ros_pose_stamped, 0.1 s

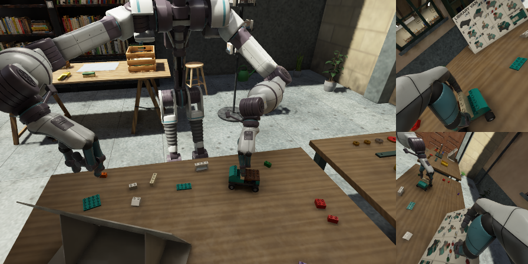R 765 -427 319, 0 0 -100, 52 86 0, 26, tips 22 26 153, 22 90 155, 9 54 92. L 630 117 93, 4 1 -100, -90 43 -3, 37, tips 21 -19 153, 21 -96 155, 9 -56 79. Base. Camera 1313 -268 723, -83 23 -52, 27 96 -1
right_pose: {position: {x: 0.7649, y: -0.4274, z: 0.3190}, orientation: {x: 0.267, y: 0.964, z: -0.002, w: 0.001}}
right_gripper: {position: 0.0260}
right_thumb: {thumb_x: 0.0218, thumb_y: 0.0257, thumb_z: 0.1532}
right_index: {index_x: 0.0222, index_y: 0.0899, index_z: 0.1547}
right_middle: {middle_x: 0.0089, middle_y: 0.0543, middle_z: 0.0924}
left_pose: {position: {x: 0.6303, y: 0.1170, z: 0.0935}, orientation: {x: -0.535, y: 0.844, z: -0.004, w: 0.019}}
left_gripper: {position: 0.0372}
left_thumb: {thumb_x: 0.0208, thumb_y: -0.0186, thumb_z: 0.1530}
left_index: {index_x: 0.0211, index_y: -0.0961, index_z: 0.1546}
left_middle: {middle_x: 0.0089, middle_y: -0.0563, middle_z: 0.0789}
base: {forward: 0.0000, left: 0.0000, turn_left: 0.000}

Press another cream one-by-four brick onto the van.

right_pose: {position: {x: 0.7662, y: -0.4276, z: 0.3182}, orientation: {x: 0.267, y: 0.964, z: -0.002, w: 0.000}}
right_gripper: {position: 0.0255}
right_thumb: {thumb_x: 0.0218, thumb_y: 0.0258, thumb_z: 0.1532}
right_index: {index_x: 0.0222, index_y: 0.0896, index_z: 0.1547}
right_middle: {middle_x: 0.0089, middle_y: 0.0539, middle_z: 0.0918}
left_pose: {position: {x: 0.6313, y: 0.1178, z: 0.0853}, orientation: {x: -0.535, y: 0.845, z: -0.003, w: 0.018}}
left_gripper: {position: 0.0219}
left_thumb: {thumb_x: 0.0229, thumb_y: -0.0457, thumb_z: 0.1481}
left_index: {index_x: 0.0241, index_y: -0.0731, index_z: 0.1507}
left_middle: {middle_x: 0.0089, middle_y: -0.0557, middle_z: 0.0788}
